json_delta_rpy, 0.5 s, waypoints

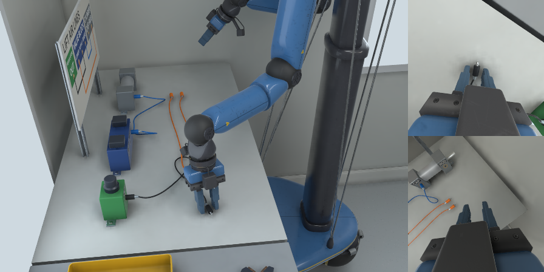R 352 -208 186, 58 -21 -79, -34 -94 0, 30. L 321 508 15, -8 16 -98, 91 41 0, 30. Base. Camera 279 1313 810, 5 -82 -58, -100 -4 -3

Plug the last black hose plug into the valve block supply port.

{"right": {"position": {"x": -0.2, "y": 0.0, "z": 0.2}}, "left": {"position": {"x": -0.3, "y": 0.0, "z": 0.0}, "rotation": {"roll": 0.0, "pitch": -0.1, "yaw": 0.0}, "grip": 0.08}, "base": {"forward": 0.1, "left": 0.0, "turn_left": 0.0}}
